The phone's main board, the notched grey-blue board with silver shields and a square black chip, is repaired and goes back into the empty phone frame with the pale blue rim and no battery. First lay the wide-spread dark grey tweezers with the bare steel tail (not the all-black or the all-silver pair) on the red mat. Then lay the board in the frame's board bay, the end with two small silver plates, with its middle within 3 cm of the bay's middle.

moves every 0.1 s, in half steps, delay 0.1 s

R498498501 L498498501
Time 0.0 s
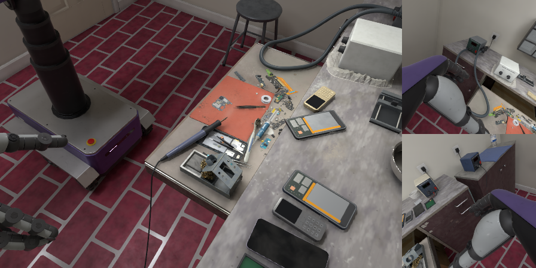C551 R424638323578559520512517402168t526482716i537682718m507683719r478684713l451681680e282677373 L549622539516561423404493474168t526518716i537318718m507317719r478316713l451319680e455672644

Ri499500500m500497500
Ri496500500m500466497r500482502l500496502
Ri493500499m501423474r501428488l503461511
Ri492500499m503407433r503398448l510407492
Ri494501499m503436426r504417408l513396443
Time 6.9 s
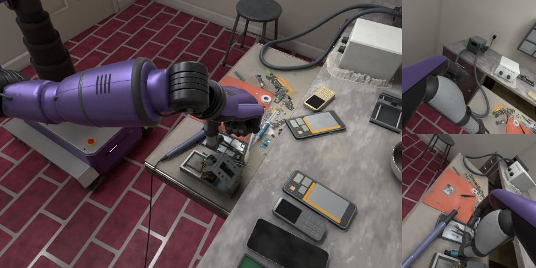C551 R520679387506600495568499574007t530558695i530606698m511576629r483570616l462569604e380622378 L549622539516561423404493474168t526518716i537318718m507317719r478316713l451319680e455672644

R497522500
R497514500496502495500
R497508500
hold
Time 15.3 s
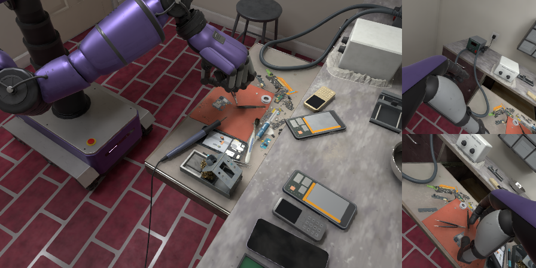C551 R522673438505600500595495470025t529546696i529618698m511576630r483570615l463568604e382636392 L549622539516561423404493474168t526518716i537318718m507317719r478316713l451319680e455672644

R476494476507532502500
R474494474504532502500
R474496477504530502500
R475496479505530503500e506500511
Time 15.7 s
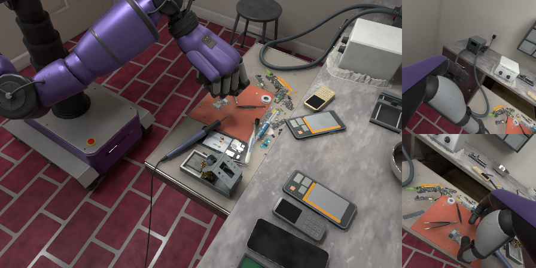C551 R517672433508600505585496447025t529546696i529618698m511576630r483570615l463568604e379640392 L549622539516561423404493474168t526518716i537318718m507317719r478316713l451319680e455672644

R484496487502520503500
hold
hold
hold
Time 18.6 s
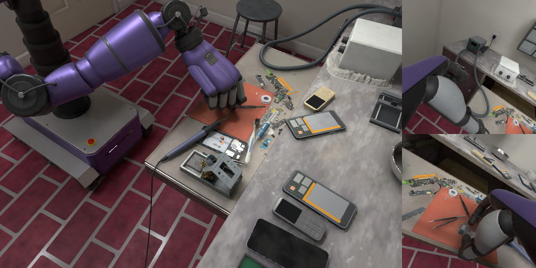C551 R519688436507600506577498436016t529553696i529614698m511576630r483570615l463568604e380646400 L549622539516561423404493474168t526518716i537318718m507317719r478316713l451319680e455672644

R497500502t500499499i500498499m500501499
Rt501500499i501496498m500500495r500501496l500501496
R497502502m500499494r500500495l501500495
Rt501503499m500500494r500500495l501501496
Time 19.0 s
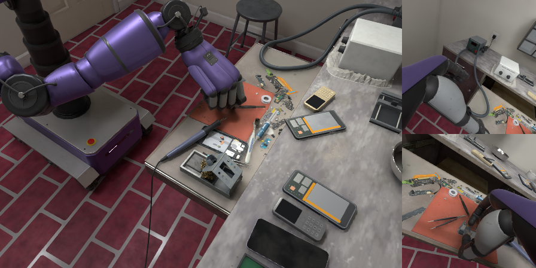C551 R519688436507600506577499436017t529552695i530613698m511576628r483570614l463569603e380646400 L549622539516561423404493474168t526518716i537318718m507317719r478316713l451319680e455672644

Rm500500494r500500495l501501496
R498502501m500500495r500501495l500501496
Rm500501495r500501496l500501496
Ri500497500r499502497l500501497
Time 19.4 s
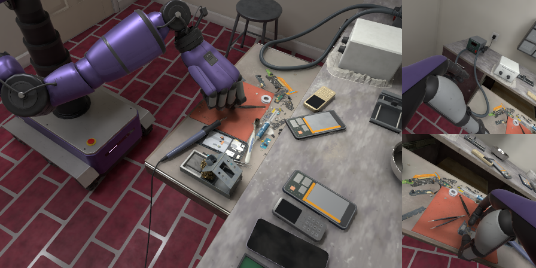C551 R519688436507600507577499436017t529551695i530613697m511576620r483570607l463570597e380646400 L549622539516561423404493474168t526518716i537318718m507317719r478316713l451319680e455672644

hold
Rr499502498
hold
hold
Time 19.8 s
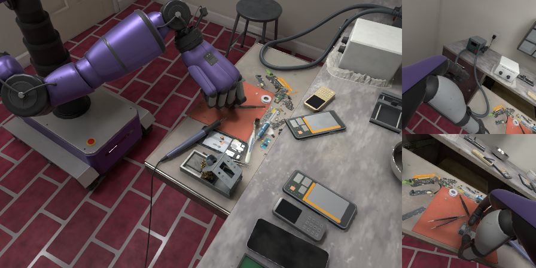C551 R519688436507600506577498436017t529551695i529613698m511577617r482572604l462571594e380646400 L549622539516561423404493474168t526518716i537318718m507317719r478316713l451319680e455672644

R498496501
R498490501
R498482501
R498472501
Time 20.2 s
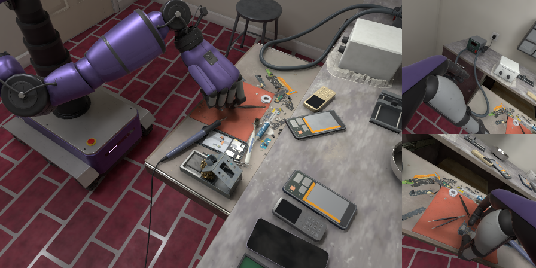C551 R519688436507600507577499436017t529552695i529613698m511577617r482573604l462571594e380646400 L549622539516561423404493474168t526518716i537318718m507317719r478316713l451319680e455672644

R498460501
R498452501
R500450503l501500501
R498458501m500500501r500500501
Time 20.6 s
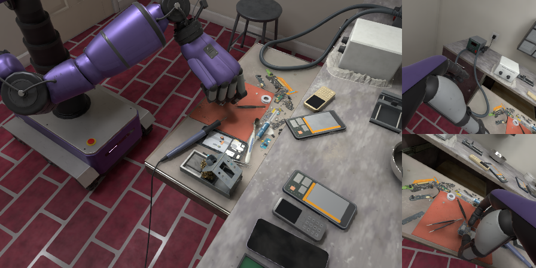C551 R519680436507599507577499436017t529552695i529613698m511577617r482573604l462571594e382644400 L549622539516561423404493474168t526518716i537318718m507317719r478316713l451319680e455672644

R500476500
R500492500
hold
hold
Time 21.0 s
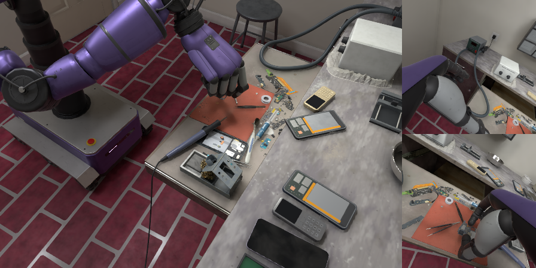C551 R519675436507600507577499436017t529552695i529613698m511577617r483573605l462571595e384641400 L549622539516561423404493474168t526518716i537318718m507317719r478316713l451319680e455672644

R500490490498498501500
R501482476498494501500e503480485
R505474458498488501500
R505470442497484502500
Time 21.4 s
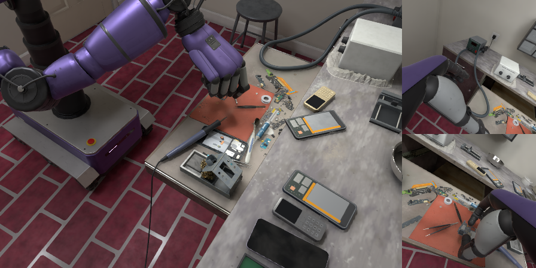C551 R520673433506600506578499438017t529552695i529613698m511577618r483573605l462571595e384639398 L549622539516561423404493474168t526518716i537318718m507317719r478316713l451319680e455672644

R508476427497482502500
R511484417496482501500
R510496413496482501500
R510500413497480500500
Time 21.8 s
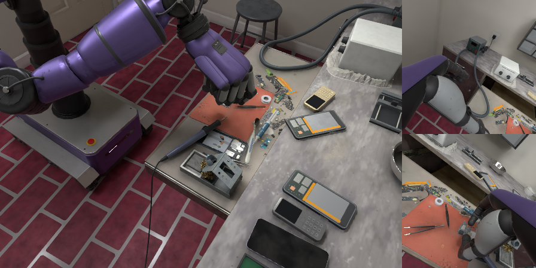C551 R522669418502600502586500449017t529552695i529613698m511577618r483573605l462571595e382633390 L549622539516561423404493474168t526518716i537318718m507317719r478316713l451319680e455672644

R509504411496480498500e482484461
R509508411496482498500
R508518417496484498500
R507532428498486497500
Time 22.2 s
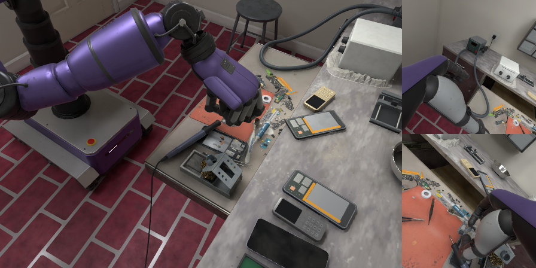C551 R524670399499600499593501464017t529552695i529613698m511577618r483573605l462571595e379628381 L549622539516561423404493474168t526518716i537318718m507317719r478316713l451319680e455673644

R503550449496494495500
R498560471498500494500
R497554492
R496538498
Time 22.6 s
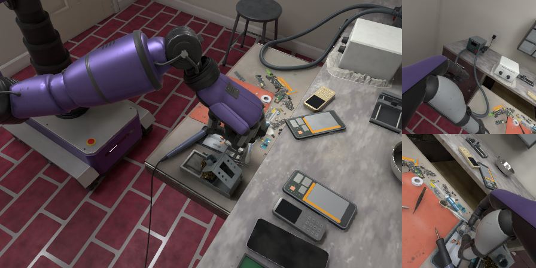C551 R526680388498600498596502471017t529552695i529613698m511577618r483573605l462571595e376630378 L549622539516561423404493474168t526518716i537318718m507317719r478316713l451319680e455672644

R497522500
R496514501t500502500i500498499
R498506501t500501500i500499500
R498502501t500498500i500502500l500500501
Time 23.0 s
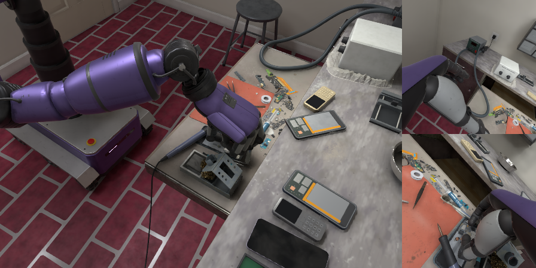C551 R526687387500600498595500470015t529553695i530611698m511577618r483573605l462571595e373634379 L549622539516561423404493474168t526518716i537318718m507317719r478316713l451319680e455672644

Rt499495500i499505501m500500501r500500501
Rt499495500i499506501
hold
hold
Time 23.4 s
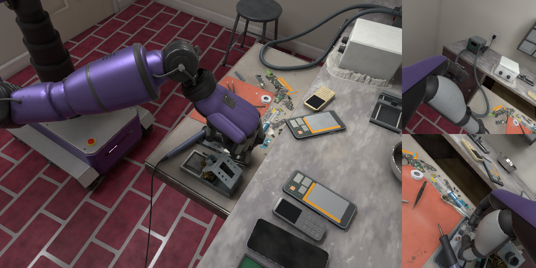C551 R526687387500600497595499470021t529549695i529614698m511577618r483572606l462571595e373634379 L549622539516561423404493474168t526518716i537318718m507317719r478316713l451319680e455672644

Ri499503500
hold
Ri499503501
hold
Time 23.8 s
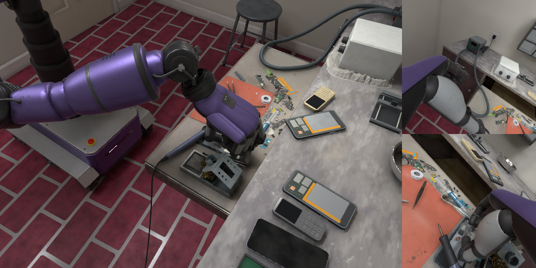C551 R526687387500600497595499470023t528547695i529617697m511577618r483572606l462571596e373634379 L549622539516561423404493474168t526518716i537318718m507317719r478316713l451319680e455672644

Ri500503501
hold
Ri500502501
R498492501t501499501i500499500m500499511r500498509l501497508
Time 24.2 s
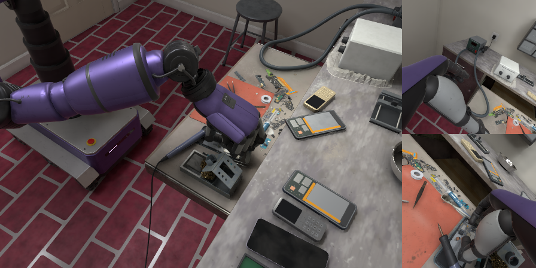C551 R526687387500600497595499470024t528547695i529618698m511577618r483572606l462571596e373634379 L549622539516561423404493474168t526518716i537318718m507317719r478316713l451319680e455672644

R500476503t501500500i500497499m500499507r500499505l501498505
R497450505i500497499m500500503l501499502e517474502
R485422507499500498500t500499500i500499500m500501500r500500501l501500500e511470491
R471410505497500492500t499497506i498506509m500500503r500499503l501500503e491482479
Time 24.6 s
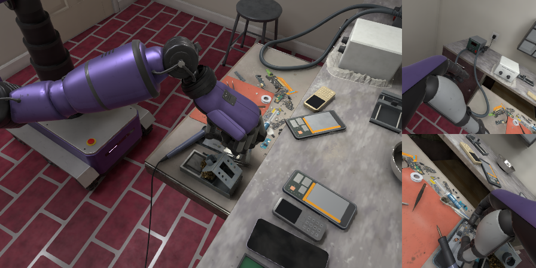C551 R526683387500600497595499470023t529547695i529616697m511576625r483571611l462569601e374633378 L549622539516561423404493474168t526518716i537318718m507317719r478316713l451319680e455672644

R451422509495498484500t498493513i498506511m500500504r500500504
R437436507495498478500t497493511i499504503m500500504r500500503l500500503
R423442506496498475500t498491510i499508512
R415440506494498474500t499490509i500504508
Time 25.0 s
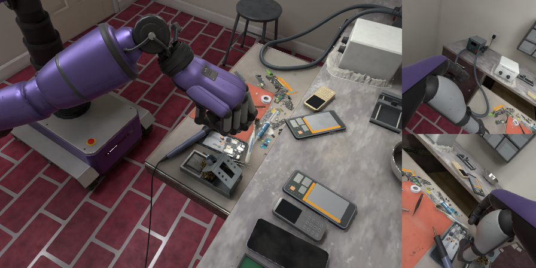C551 R517665389515599493594483470033t527540707i527622706m511576629r483571615l463569604e362636368 L549622539516561423404493474168t526518716i537318718m507317719r478316713l451319680e455672644

R409440508492496473500t501500498i499500500
R408440510492496473500t501501500i500499500e407530464
R414444507494498477500t502497503i500505505
R424450507494498479500t498485506i500512506
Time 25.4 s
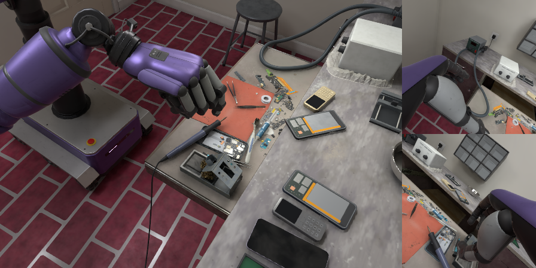C551 R499650390541590486586457474038t527537711i526626712m511576630r483571616l462569605e338646358 L549622539516561423404493475168t526518716i537318718m507317719r478316713l451319680e455672644

R450470504497498490500t502481504i500518504
R481490502500498500500
hold
Rt497498500i500502500
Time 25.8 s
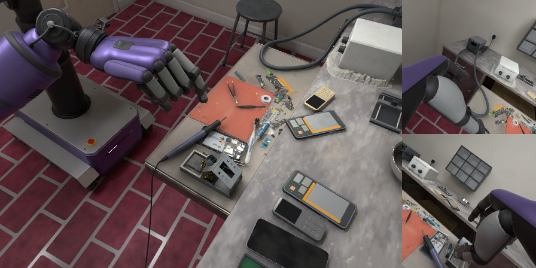C551 R489642390553583483580445476067t529517718i526646720m511576630r483571616l462569605e325650355 L549622539516561423404493474168t526518716i537318718m507317719r478316713l451319680e455672644

Rt497500500
hold
hold
hold
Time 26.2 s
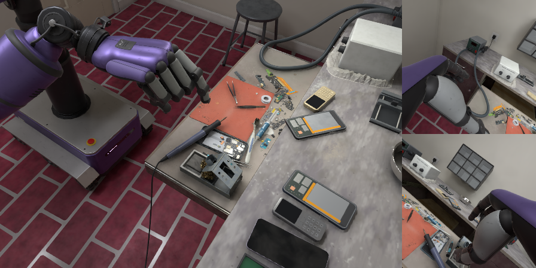C551 R489642390551585484581447476070t527516718i526647720m511576630r483571616l462569605e326649355 L549622539516561423404493474168t526518716i537318718m507317719r478316713l451319680e455672644

hold
hold
hold
hold
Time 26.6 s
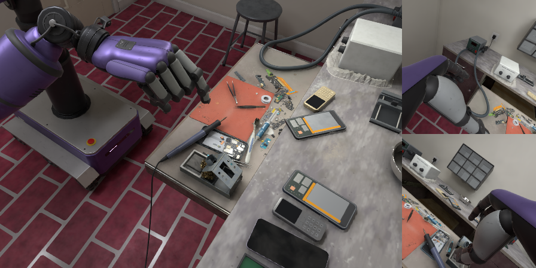C551 R489643390551585484581447476070t527516718i526647720m511576630r483571616l462569605e326649355 L549622539516561423404493474168t526518716i537318718m507317719r478316713l451319680e455672644

hold
hold
hold
hold
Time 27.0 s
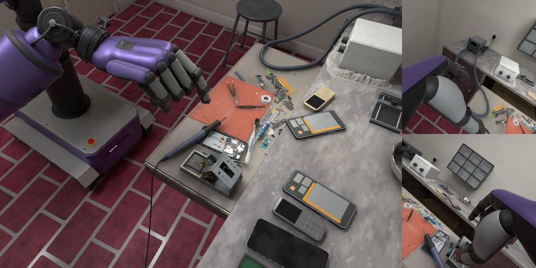C551 R489643390551585484581447476070t527516718i526647720m511576630r483571616l462569605e326649355 L549622539516561423404493474168t526518716i537318718m507317719r478316713l451319680e455672644

done
